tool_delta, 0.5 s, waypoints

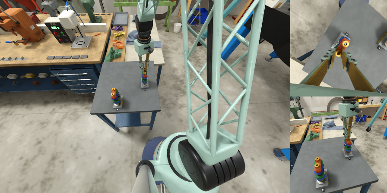R -6 598 650, 0 100 0, -86 0 -50, 24. Camera 793, 0 86 51, 100 0 0

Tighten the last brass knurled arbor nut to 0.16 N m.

R499499498500500500515
